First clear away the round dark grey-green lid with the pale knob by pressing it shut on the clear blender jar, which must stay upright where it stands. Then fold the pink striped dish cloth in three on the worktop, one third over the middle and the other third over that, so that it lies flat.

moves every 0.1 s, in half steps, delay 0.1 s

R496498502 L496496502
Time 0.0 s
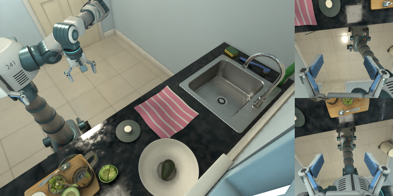C554 R377635336500600500415500448096e309614308 L429645387500600500415500448096e439607465

B500503500
B501510501
L500498502 B502520502
B503530502
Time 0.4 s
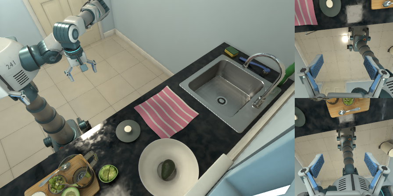C554 R378635336500600500415500448096e311614309 L430645388500600500415500447096e441607466

B503539503
B504547504
B504554505
B505559505
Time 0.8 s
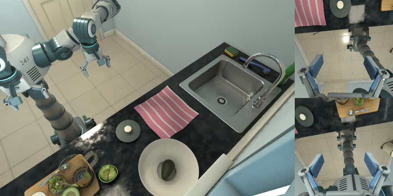C554 R399635347500600500416500447096e334614320 L450645400500600500416500446096e461609479

B505562506
B505565506
B505567506
R494496500 B506567506
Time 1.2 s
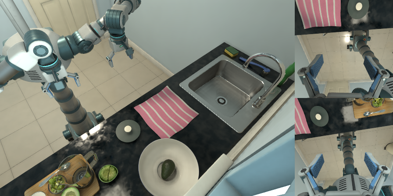C554 R423635360500600500416500445096e354614329 L473645413500600500416500445096e479608490

B506565506
B505562506
B504558505
B504552504
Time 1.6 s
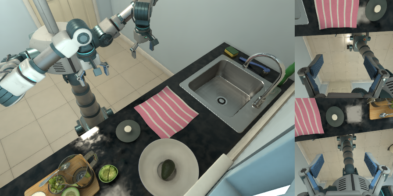C554 R450635375499600500417499444096e380614343 L499645429499600500418499443096e503608505

B504545504
B503536504
B503527503
B502518501
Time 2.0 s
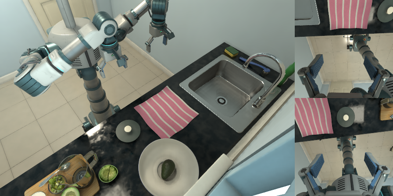C554 R468635386499600500418499443096e400615353 L517645441499600500418499442096e521606517

B501508500
B500502500
B500501501
B500502500
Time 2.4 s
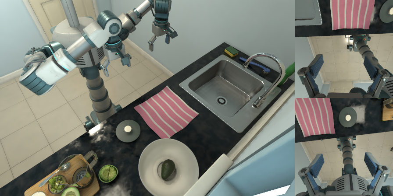C554 R468635386500600500418500443096e401615353 L517645441500600500418500442096e523605518

B500504500
B500505500
B500506500
B501507501
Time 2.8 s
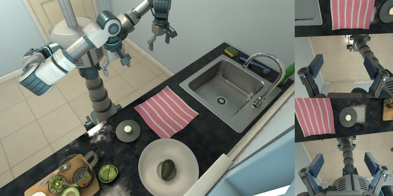C554 R470635387500600500418500443096e405614356 L519645442500600500418500442096e525608520

B501507501
B501507501
B501507501
B501508500
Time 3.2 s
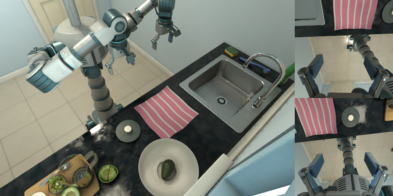C554 R474635390499600500418500442096e408614357 L522645444500600500418499442096e527608522

B500509500
B500510501
B501511501
B501511501
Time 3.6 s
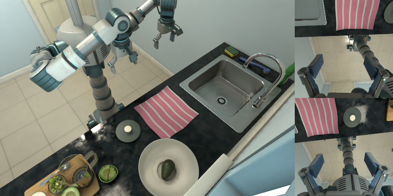C554 R477635392500600500418500442096e412614360 L526645447500600500419500442096e531607525

B501511501
B501510501
B501510501
B501510501
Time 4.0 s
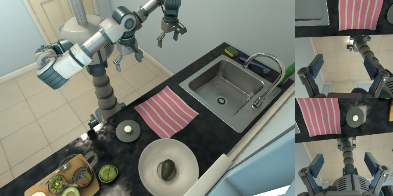C554 R482635395499600500419500442096e417614362 L530645450500600500419499442096e535607527

B501510501
B501510501
B501509501
B501509501
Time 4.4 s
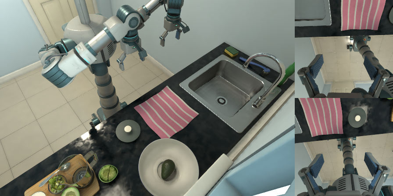C554 R485635397500600500419500442096e421614364 L534645452500600500419500441096e539607530

B500508501
B500507500
B501506500
B501506501
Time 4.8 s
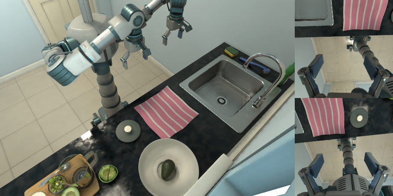C554 R488635399499600500419500442096e423614366 L537645454500600500419500441096e541607531

B500505501
B500503500
B500502500
B500502500
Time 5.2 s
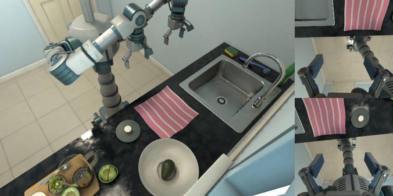C554 R490635399499600500419500442096e425614366 L538645455500600500419500441096e543607532

hold
hold
hold
B500501500
hold
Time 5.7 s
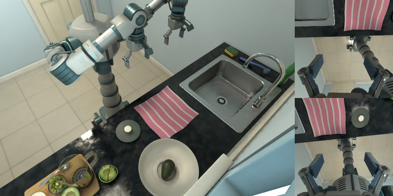C554 R490635400500600500419500442096e425614367 L538645455500600500419500441096e543607533

B501502500
hold
B500502501
B500503501
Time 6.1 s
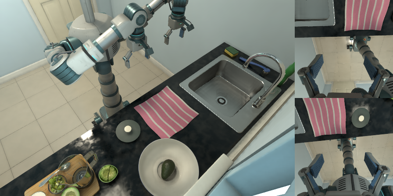C554 R491635400500600500419500442096e426614367 L539645455500600500419500441096e544607533

B500504500
B500503500
B500503500
B501504500
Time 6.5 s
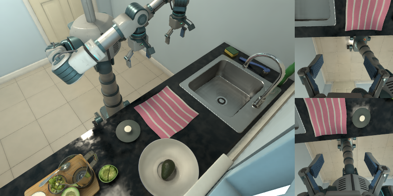C554 R492635401500600500419500441096e428614368 L540645456500600500419500441096e545607534

B501504500
B500504501
B500504501
B500505500
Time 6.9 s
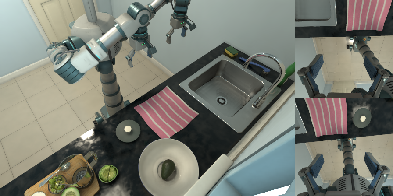C554 R494635402500600500419500441096e429614369 L542645457500600500419500441096e546607535

B500505500
B501505501
B501505501
B501506500
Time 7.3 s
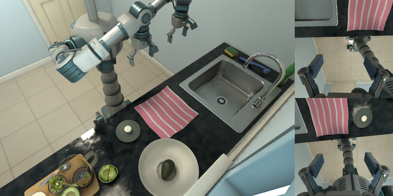C554 R495635403500600500419500441096e431614370 L543645459500600500419500441096e548607536

B501506500
B501506501
B501506501
B501506500
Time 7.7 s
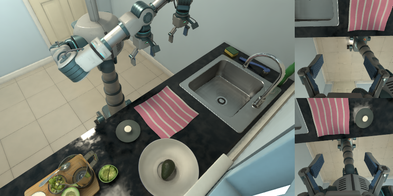C554 R497635404500600500419500441096e434614372 L545645460500600500419500441096e550608538

B500506500
B501505500
B501505501
B501505501
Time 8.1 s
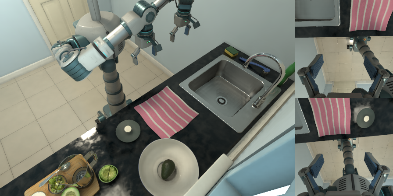C554 R499635405500600500419500441096e436614373 L547645461500600500419500441096e552608540

B501505500
B501505500
B501505500
B501505500
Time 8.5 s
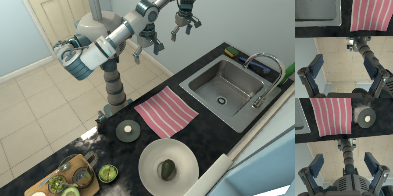C554 R501635406500600500419500441096e438614374 L549645462500600500420500441096e554608541

B501505500
B501504500
B501504500
B501504500
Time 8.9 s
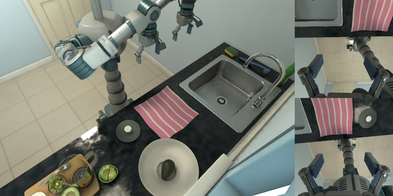C554 R503635408500600500419500441096e440614376 L551645463500600500420500440096e556608542

B500503500
B500502500
B501503501
hold
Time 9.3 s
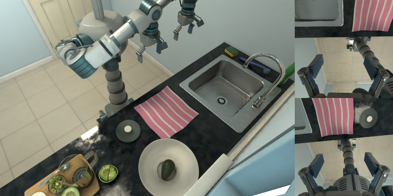C554 R504635409500600500419500441096e442614376 L552645464500600500420500440096e557609543

B500502500
hold
hold
B500501500
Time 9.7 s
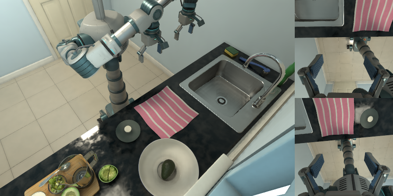C554 R505635409500600500420500441096e442614377 L553645465500600500420500440096e557608544

hold
hold
B501507501
B502517501
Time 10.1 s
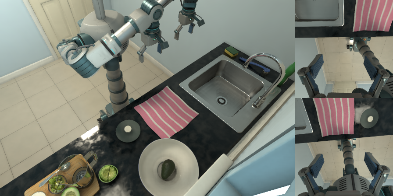C554 R505635409500600500420500441096e442614377 L553645465500600500420500440096e558608544

B502521502
B500514502
hold
hold
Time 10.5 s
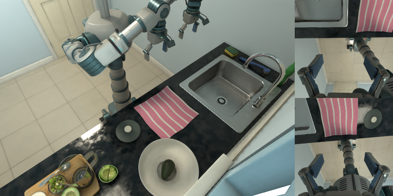C554 R515636414499600500420499440096e449614380 L562646470499600499420499440096e564608548

hold
hold
hold
hold
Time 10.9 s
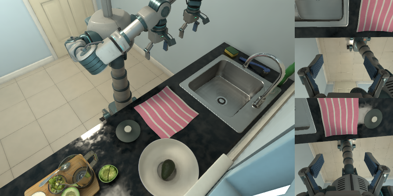C554 R511635413500600500420500440096e446615378 L559645469500600500420500440096e562606546

hold
hold
hold
R475526473500502500497e461498476
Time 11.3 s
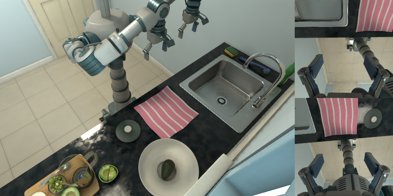C554 R512635413500600500420500440096e448614380 L559645469500600500420500440096e563608547

R449554441500502500493e420494456
R439564427500502498500e410490458
R441562429502502498497e417492468
R445562433502502500500e431512469
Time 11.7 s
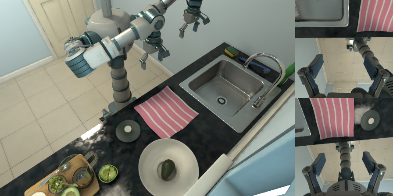C554 R505645404500600499419499441089e434613373 L560645470499600500420499440096e563607547

R451562438500504500496e444532467
R455564442e447540469
R453566442500502500497
R453570444
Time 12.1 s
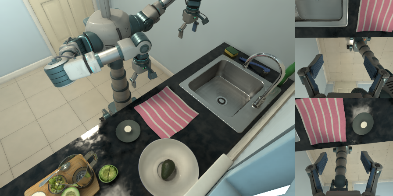C554 R493662388500600500418500443080e415621364 L559645469500600500420500440096e563608547

R450574448498502500497
R454578452498504500500
R458582454e459542488
R464588456
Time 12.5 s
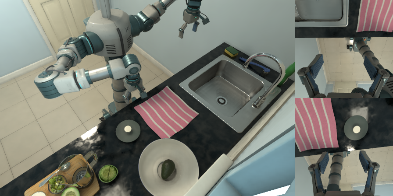C554 R483679376500600500417500445075e404631360 L559645469500600500420500440096e563608548

R468590460
R469592468
R473594475
R479596477
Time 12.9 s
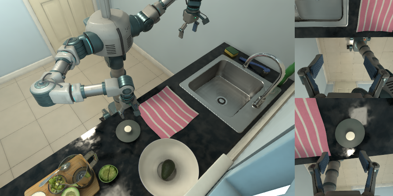C554 R477700368500600500417500445075e397642358 L559645469500600500420500440096e563608548

R485590477e496538498
R491554488
R496514496
R498496500
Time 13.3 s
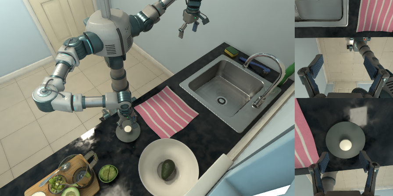C554 R474716364500600500417500445075e396648358 L559645469500600500420500440096e563608548

R498496502
hold
hold
R496496500
R496494500
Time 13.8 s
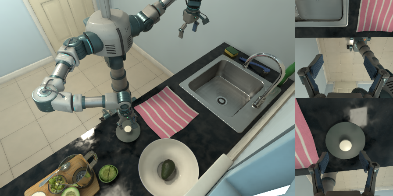C554 R474716364500600500417500445075e396647358 L559645469500600500420500440096e563608548

hold
hold
hold
R492532500500502500491
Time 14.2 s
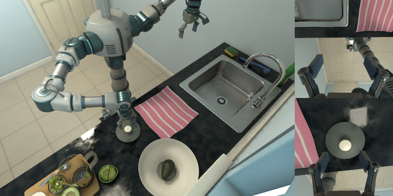C554 R474715364500600500417500445075e395647358 L559645469500600500420500440096e563608548

R488562499500502500488
R490562500
R494544500500500500495
R496536500
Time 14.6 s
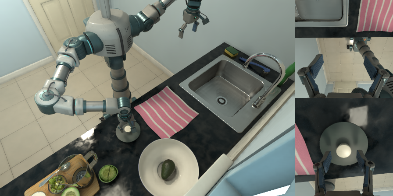C554 R473728364500600500416500446060e396653358 L559645469500600500420500440096e563608548

R496534500
R498520500
hold
hold
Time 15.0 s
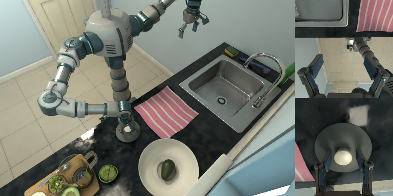C554 R473733364500600500416500445060e396656358 L559645469500600500420500440096e563608548

R496496502500500500460
R496496502500500500460
R498498500500500500460
R498498500500500500460
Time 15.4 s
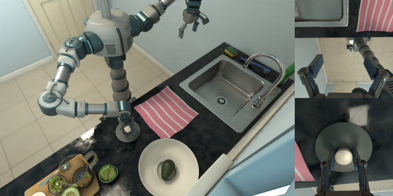C554 R473733364499600500416499445040e396656358 L559645469500600500420500440096e563608548

R498494500
R498474502
R498452502
R496442502
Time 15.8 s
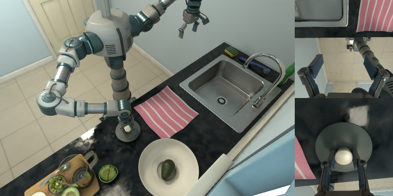C554 R473729364500600500416500445039e396655358 L559645469500600500420500440096e563608548

R498442500e494472500
R498464500e502480500
R498488500
hold
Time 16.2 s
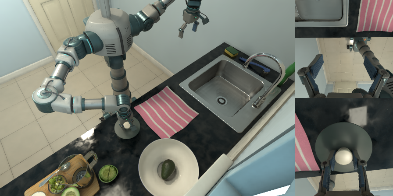C554 R473720364499600500416500445039e395649358 L559645469500600500420500440096e563607548

hold
R488454489500504498500
R479412477500510498500
R477398473500512500500
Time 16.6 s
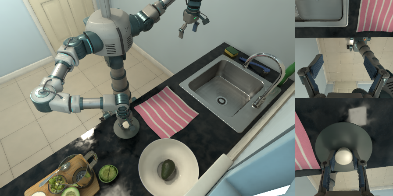C554 R471711361500600500414500448039e391646359 L560645469500600500420500440096e563607548

R477402475500512502500
R479402473500512500500
R476402467500512500500e482460509
R470406459500512502500
